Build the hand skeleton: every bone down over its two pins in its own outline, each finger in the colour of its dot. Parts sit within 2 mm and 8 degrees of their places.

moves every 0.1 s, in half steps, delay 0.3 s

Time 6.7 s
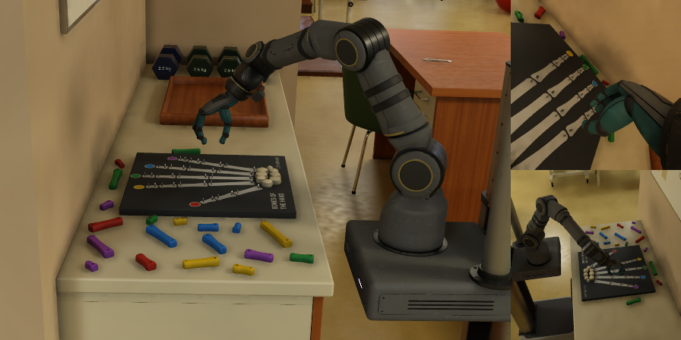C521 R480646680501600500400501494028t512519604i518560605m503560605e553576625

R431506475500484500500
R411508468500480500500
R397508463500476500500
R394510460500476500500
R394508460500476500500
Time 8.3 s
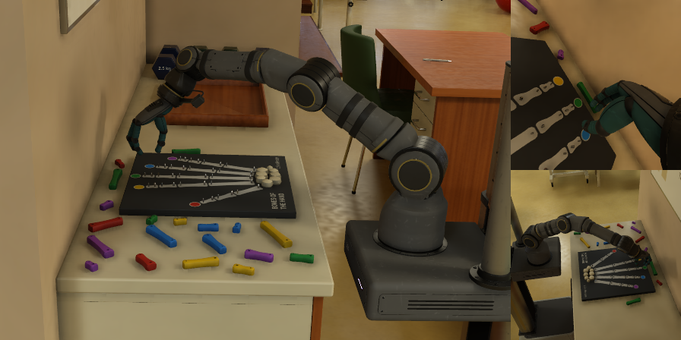C521 R445649667502600500406502466028t512519604i518560605m503560605e532598632

R520500406500486500500e524444442
R524500390500484500500
R527500385500482500500
R529500383500482500500
R529500383499482498500
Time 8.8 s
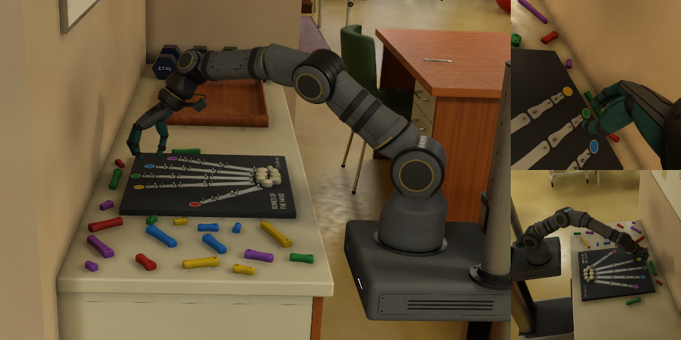C521 R447649657501600500408501462028t512519604i518560605m503560605e535592626

R526500381499482498500
R526500381498482499500
R528500381498482501500
R531502382500482500500
R529502383500482500500
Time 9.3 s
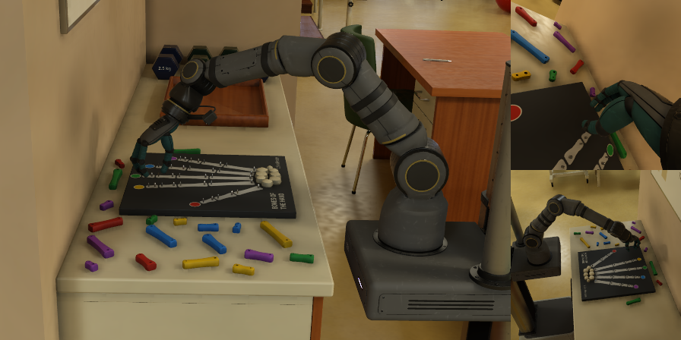C521 R453649633501600501413501450028t512519604i518560605m503560605e543581616

R525502384499484498500
R523502384499484498500
R523502386499484498500
R521502401500484500500
R517502423500488500500
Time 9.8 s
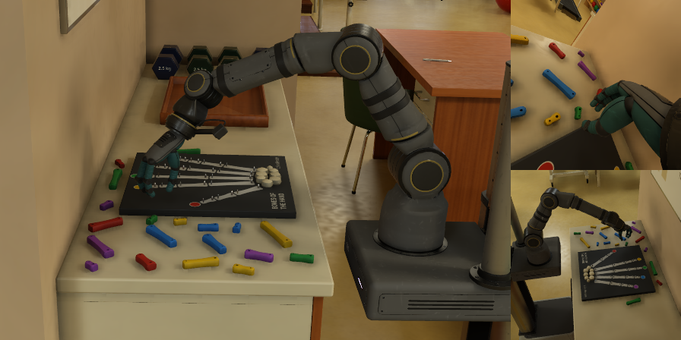C521 R458649608501600501420501440028t512519604i518560605m503560605e550576609

R510500454
hold
hold
hold
hold
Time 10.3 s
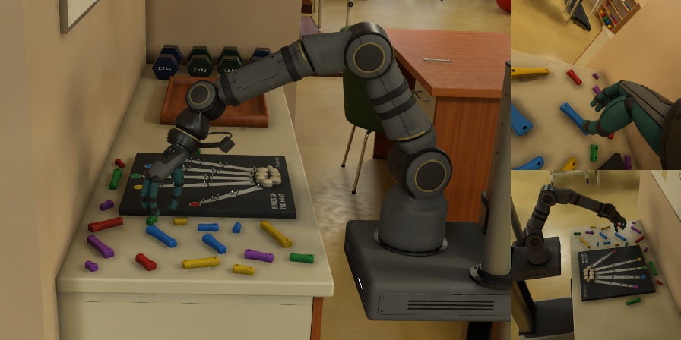C521 R462650588501600501426502432028t512519604i518560605m503560605e553574605

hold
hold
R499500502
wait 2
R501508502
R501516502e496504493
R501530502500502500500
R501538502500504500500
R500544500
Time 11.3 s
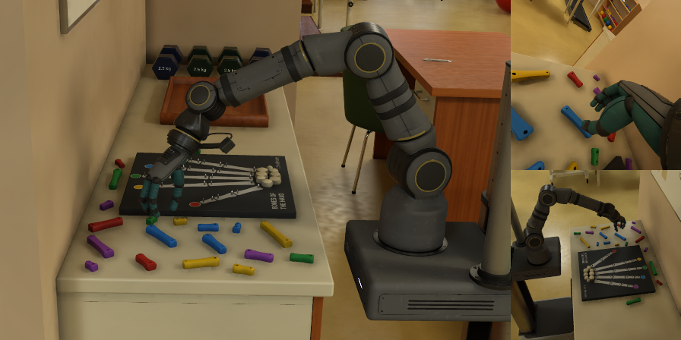C521 R463650588501600501427501432028t512519604i518560605m503560605e553574605

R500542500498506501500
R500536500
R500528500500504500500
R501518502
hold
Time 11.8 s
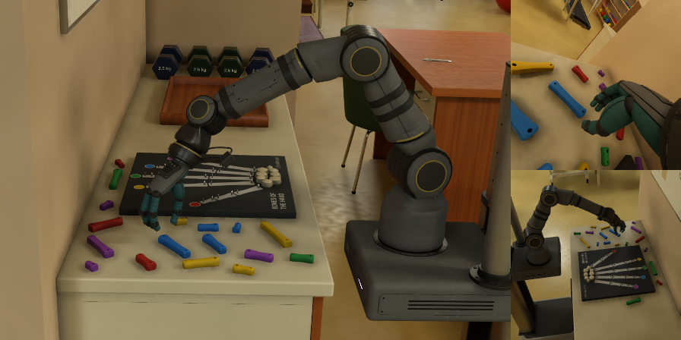C521 R463658588501600501425501434028t512519604i518560605m503560605e551576604

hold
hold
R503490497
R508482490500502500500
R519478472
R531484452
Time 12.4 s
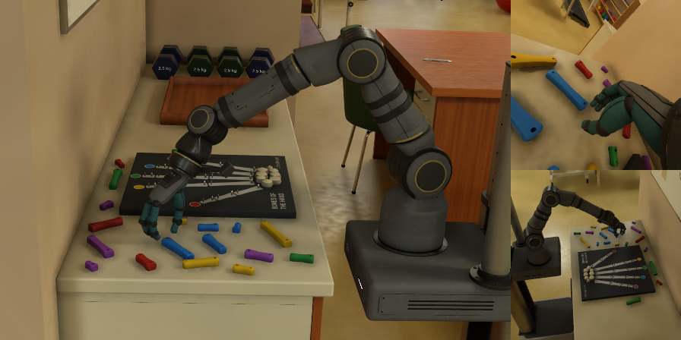C521 R463662588501600501424501435028t512519604i518560605m503560605e550577604

R542494439
R545504434
R535512451
R520518474
R508518492
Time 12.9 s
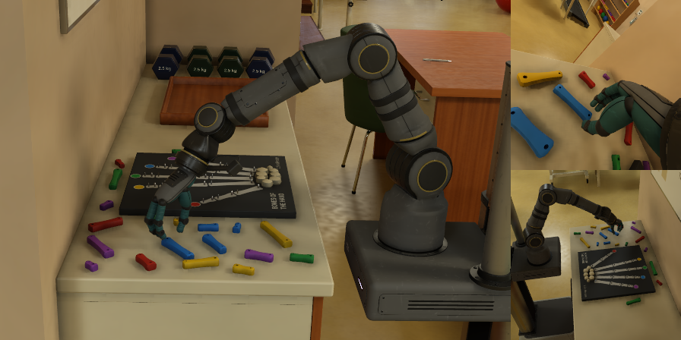C521 R466659583501600501423501436028t512519604i518560605m503560605e555574603

R502516499
R500512500
hold
hold
R501500502
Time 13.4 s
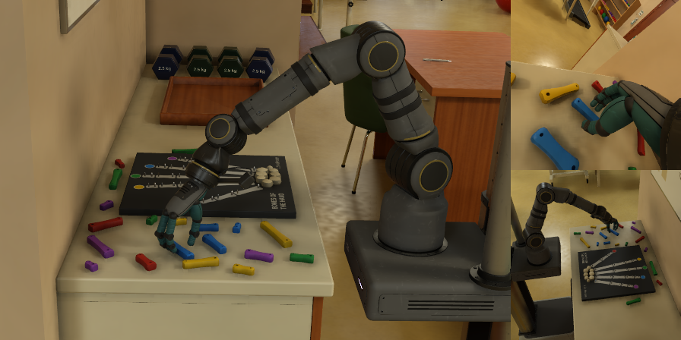C521 R472662575501600501423501436028t512519604i518560605m503560605e557573602

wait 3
R500502500
hold
R500504500
R501504502
hold
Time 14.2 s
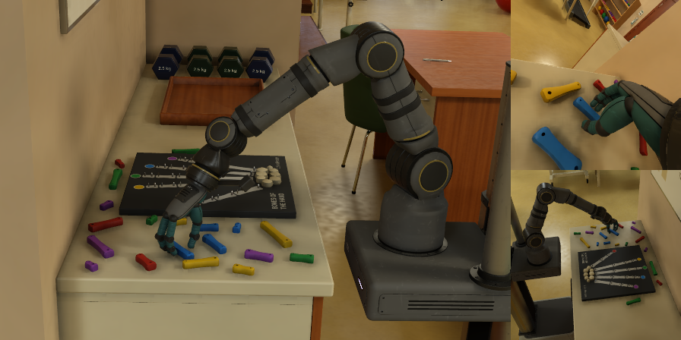C521 R472663575501600501423501436028t512519604i518560605m503560605e556573602

hold
hold
Rt500504500i500496500m500495500
R501498502
Ri500495500m500495500
Rt500503501i500495500m500495500
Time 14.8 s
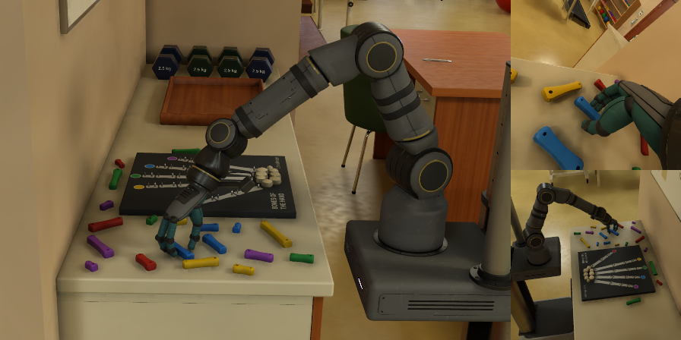C521 R472663575501600501423501436028t512519604i518560605m503560605e556573602

R498498501t500503501i500495500m500495500
Rt500503500i500495500m500495500
Rt500505500i500495500m500495500
Rt500506500i500495500m500495500
Rt500501500i500498500m500499500
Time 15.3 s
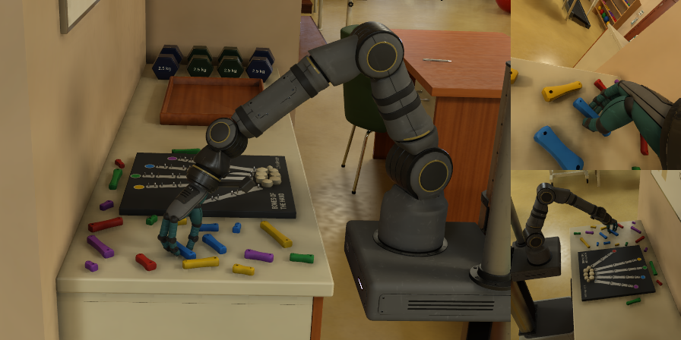C521 R472663575501600501423501436017t513524605i518554605m504552605e556573602

R501498502t501508497i500495498m500497498
R501494502t502516494i499491496m500495497
R501488502t502522492i499488495m500493497
R501478502t502520492
R501470502t502520493i500487495m501493497
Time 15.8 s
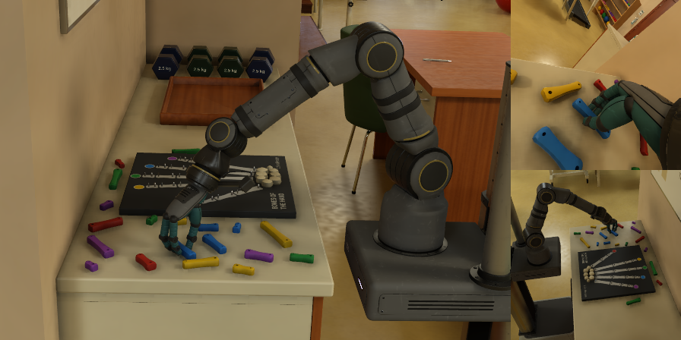C521 R472663575501600501423501436011t513525605i518550605m503549605e556573602

R499456502
R498450501
R500460500
hold
hold
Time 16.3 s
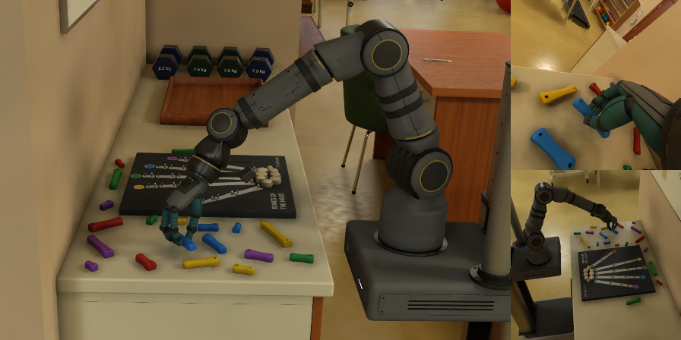C521 R472657575501600501423501436010t513527604i518549605m504549605e558572602

hold
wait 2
R501498512498508501500
R502496524498518501500
R508494544498530501500
R511492555500538500500
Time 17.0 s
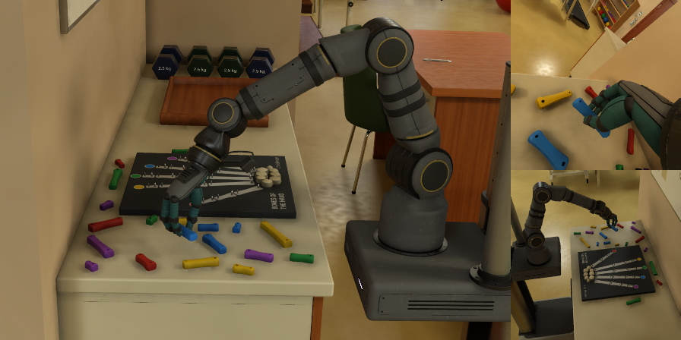C521 R472654575501600501423501436010t513527604i519549605m504549606e560571602

R513494565500544500500
R514494569500548500500
R514494569500548500500
R514492569502548499500
R512492569502548499500
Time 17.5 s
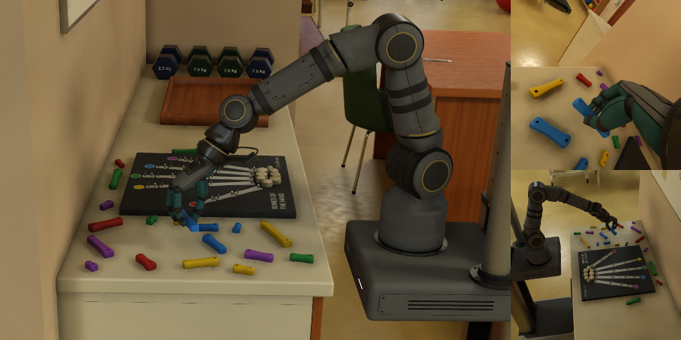C521 R474653583501600500412501453010t513527604i519549605m504549606e565569604

R510494570500548500500
R511494572500548500500
R513492571499548498500
R513492571500548500500
R513494571500548500500
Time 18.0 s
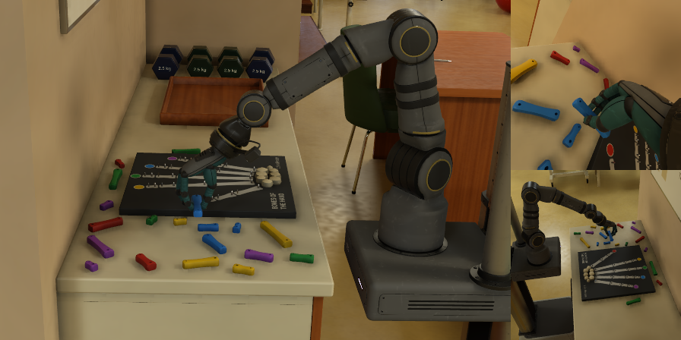C521 R478651599501600500401501489010t513527604i519549605m504549605e572568608

R513496573502550499500
R513496571502550499500
R512494569502550499500
R514494567500548500500
R514496567500548500500
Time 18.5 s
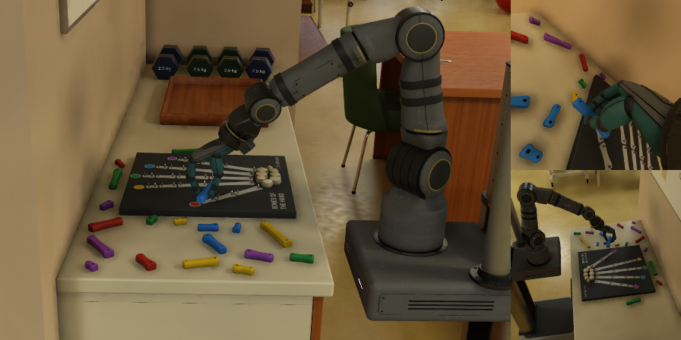C521 R480650612501600499402501520010t513527604i519549605m504549605e576567611

R514500569500548500500
R514502569502548499500
R515504571501548498500
R516504568501548498500
R518504568499548498500
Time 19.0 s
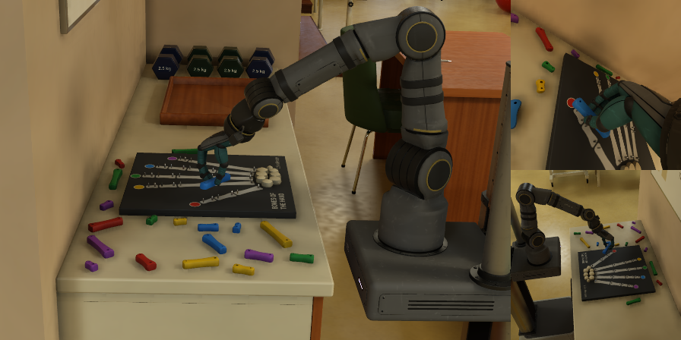C521 R484649627500600499417501556010t513527604i519549605m504549605e577567612

R518504566500548500500
R514502567502548499500
R512502567502548499500
R510502570501548498500t503520492m500492496e461510477
R512504569499548498500
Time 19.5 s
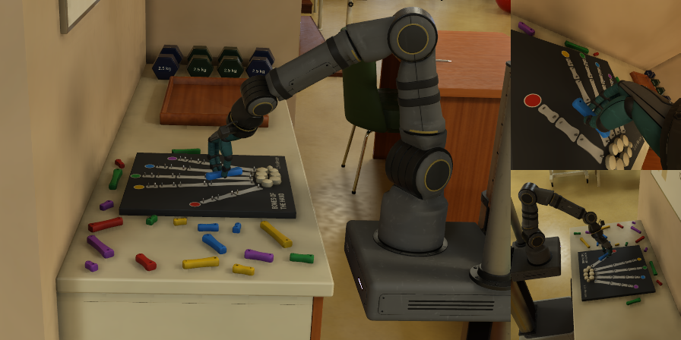C521 R487650641501600498441502581010t513527604i519549605m504549605e574567611

R512504569502546499500
R512506569502548499500
R515508571502548499500
R514508569499548498500
R513510565500546500500
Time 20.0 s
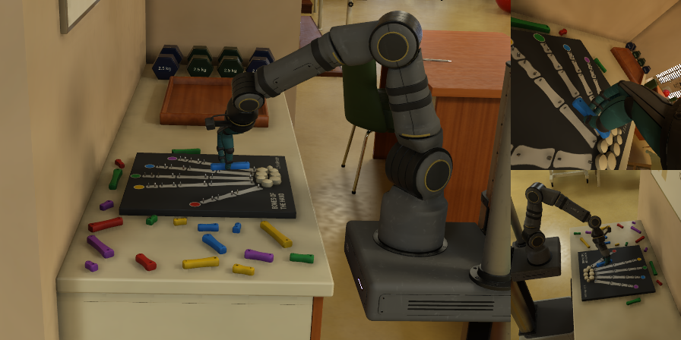C521 R490651655501600499472502596010t514527604i519549605m504549605e566569607

R512514551502536499500
R508518537502526499500
R505516519
R503508510500506500500
hold
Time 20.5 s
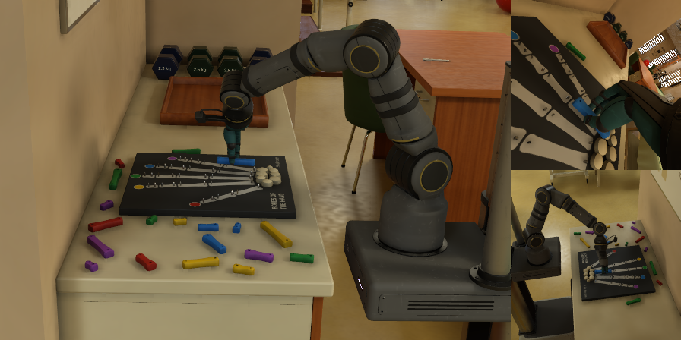C521 R493653668501600499504501600010t514527604i519549605m504549605e555573605

hold
hold
R496506499499498498500
R492512500499496498500
hold
R496506501500496500500
